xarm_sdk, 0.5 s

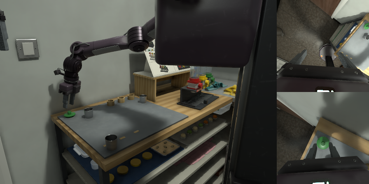R 669 -227 76, 25 1 -97, 5 -100 0, 40. L 520 203 387, 0 0 -100, 0 -100 0, 110. Base. Camera 27 487 411, 33 -90 -30, -94 -34 -1
right.set_servo_cartesian([668.6, -226.6, 76.5, 179.9, -14.5, 3.1])
right.set_gripper_position(313)
left.set_servo_cartesian([519.5, 202.9, 387.2, 180.0, 0.1, 0.0])
left.set_gripper_position(850)
base.move(0.0, 0.0, 0.0)

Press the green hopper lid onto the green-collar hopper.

right.set_servo_cartesian([668.4, -227.9, 41.9, 179.9, -14.5, 2.6])
left.set_servo_cartesian([519.7, 202.8, 387.2, 180.0, 0.1, 0.0])
base.move(0.1, 0.0, 0.0)
